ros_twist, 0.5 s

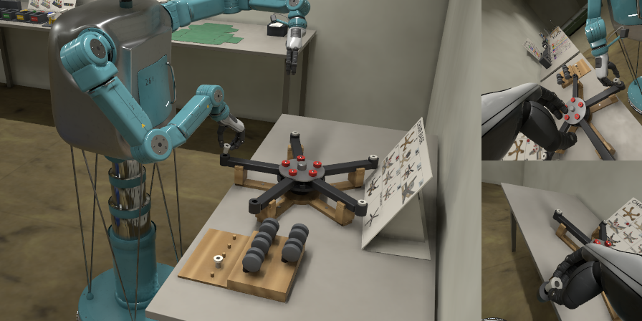R 312 143 138, -26 9 -96, 84 51 -18, 18, tips 16 28 124, 24 62 125, 7 61 126. L 471 343 366, 0 0 -100, -25 97 0, 36, tips 15 -21 124, 24 -72 125, 6 -72 125. Base. Camera 864 -1445 941, -27 85 -46, 95 31 2

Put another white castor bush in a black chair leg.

right_twist: {linear: {x: -0.006, y: -0.006, z: -0.015}, angular: {x: 0.01, y: -0.05, z: -0.02}}
right_gripper: {position: 0.003}
right_thumb: {thumb_x: 0.000, thumb_y: 0.000, thumb_z: 0.000}
right_index: {index_x: 0.000, index_y: 0.000, index_z: 0.000}
right_middle: {middle_x: 0.000, middle_y: 0.000, middle_z: 0.000}
left_twist: {linear: {x: 0.000, y: 0.000, z: 0.000}, angular: {x: 0.00, y: 0.00, z: 0.00}}
left_gripper: {position: 0.036}
left_thumb: {thumb_x: 0.000, thumb_y: 0.000, thumb_z: 0.000}
left_index: {index_x: 0.000, index_y: 0.000, index_z: 0.000}
left_middle: {middle_x: 0.000, middle_y: 0.000, middle_z: 0.000}
cmd_vel: {linear: {x: 0.000, y: 0.000}, angular: {z: 0.000}}
